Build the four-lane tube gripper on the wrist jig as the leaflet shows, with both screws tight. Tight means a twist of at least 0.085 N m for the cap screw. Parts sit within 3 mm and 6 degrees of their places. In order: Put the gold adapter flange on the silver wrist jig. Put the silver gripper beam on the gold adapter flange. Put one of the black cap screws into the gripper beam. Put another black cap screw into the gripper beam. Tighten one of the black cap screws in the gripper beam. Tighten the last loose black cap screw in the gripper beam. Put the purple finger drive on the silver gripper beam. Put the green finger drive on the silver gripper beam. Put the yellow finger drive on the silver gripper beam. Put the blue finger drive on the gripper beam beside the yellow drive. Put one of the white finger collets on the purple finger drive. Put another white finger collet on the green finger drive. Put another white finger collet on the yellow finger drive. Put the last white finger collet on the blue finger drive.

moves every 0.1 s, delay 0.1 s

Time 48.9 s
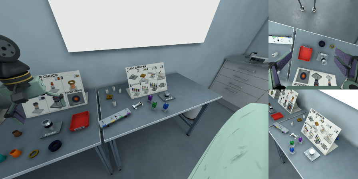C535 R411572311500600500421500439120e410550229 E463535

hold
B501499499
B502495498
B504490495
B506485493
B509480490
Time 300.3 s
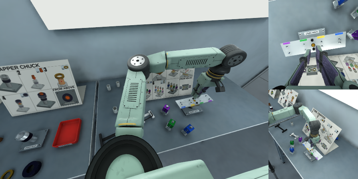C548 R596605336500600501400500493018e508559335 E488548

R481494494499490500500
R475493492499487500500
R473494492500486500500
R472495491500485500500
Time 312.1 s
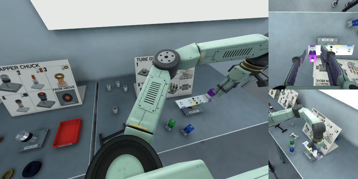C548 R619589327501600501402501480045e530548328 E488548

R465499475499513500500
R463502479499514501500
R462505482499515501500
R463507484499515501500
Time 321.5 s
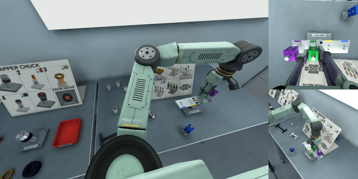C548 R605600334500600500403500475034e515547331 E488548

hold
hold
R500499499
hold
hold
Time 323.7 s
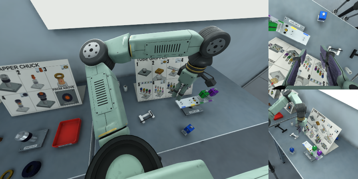C548 R558587323501600501426502432043e471541324 E488548

R455505495499485501500
R455505496499486501500
R456505497499486501500
R456506498500486500500
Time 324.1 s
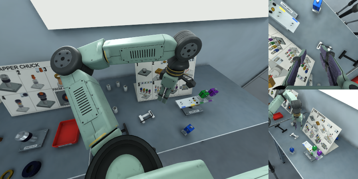C548 R539589320501600501442501418043e452543315 E488548

R456506499500486500500
R455507501499486501500e463502463
R454508502499486501500
R453509503500486501500
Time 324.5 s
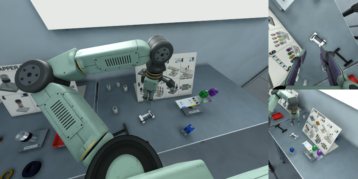C548 R520592320501600500461501408043e434546301 E488548

R451509506500486500500
R452509509500486500500
R454509511500486501500
R457509514500486501500e485504467
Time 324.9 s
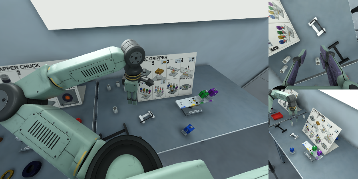C548 R499596323501600501481501402043e421553284 E488548

R462509517499486501500e490498473
R467509522500487501500
R472509527500488501500
R475508531500489500500
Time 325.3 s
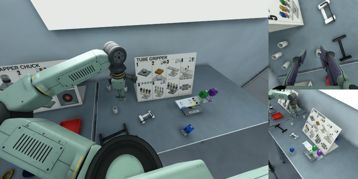C548 R482601332501600500503500400043e416555272 E488548

R476509535501490500500
R476509537501491501500
R476509539501490501500
R477509541501490501500
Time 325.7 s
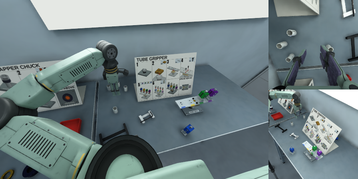C548 R471605347501600500518500402043e417557276 E488548

R479509541501491500500
R482508544501494500500
R488507546501496501500
R497507548501497501500
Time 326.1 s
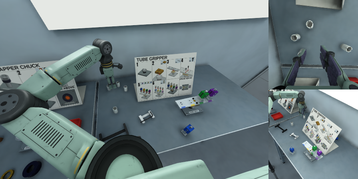C548 R463608365501600500528500404043e420559286 E488548

R505506547
R514504541501499500500
R521502534
R527501529501500501500
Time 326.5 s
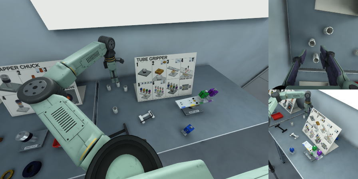C548 R465610380501600499530499405043e427560297 E488548

R528501524
R524500517
R517500510
R510500505
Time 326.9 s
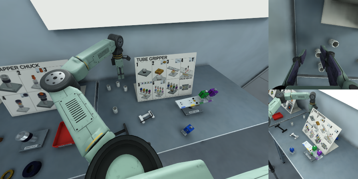C548 R475610389500600500530500405043e435560308 E488548

hold
hold
hold
Re501493498
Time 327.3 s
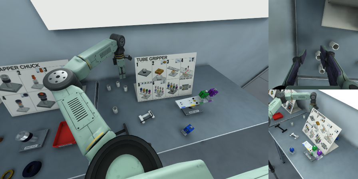C548 R477610390500600500530500405043e437560310 E488548

Re503480496
R500499500e506470495
Re508466495
Re511467495
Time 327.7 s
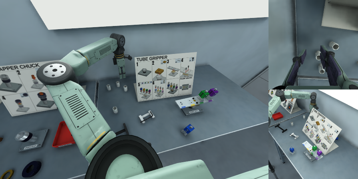C548 R477610390500600500530500405043e438552308 E488548

Re513468495
Re515470496
Re513476497
hold
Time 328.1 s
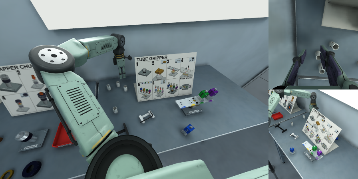C548 R477610390500600500530500405043e444538307 E488548

hold
hold
R506499501e500505503
R513499503e500511507
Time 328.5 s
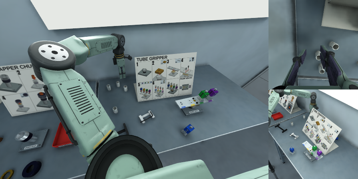C548 R477610390500600500530500405043e445536306 E488548

R521499506e501517512
R525498507e504520515
R528499507e507519516
R529499507e510517516
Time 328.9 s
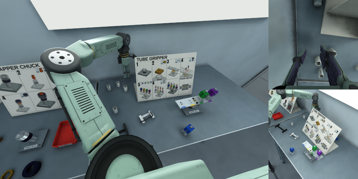C548 R486609392500600500530500405043e446542311 E488548

R529498507e512514516
R529499506
R528499507
R529500506
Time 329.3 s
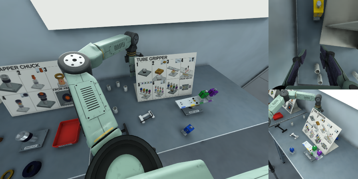C548 R498609396500600500530500405043e451548317 E488548

R528500506
R528499506
R529499506
R530499506
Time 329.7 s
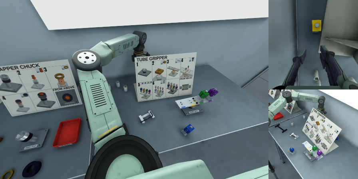C548 R510609398500600500530500405043e459549323 E488548

R530499506
R528499505
R525499504
R521499503
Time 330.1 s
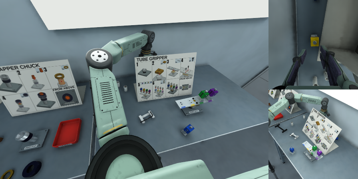C548 R523608401500600500530500405043e469549327 E488548

R515500502
R510500502
R505500501
hold
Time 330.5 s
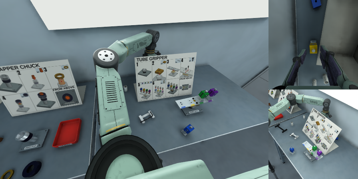C548 R529608402500600500530500405043e474550329 E488548

hold
R500504500
R500509500
R499513500
R499514500
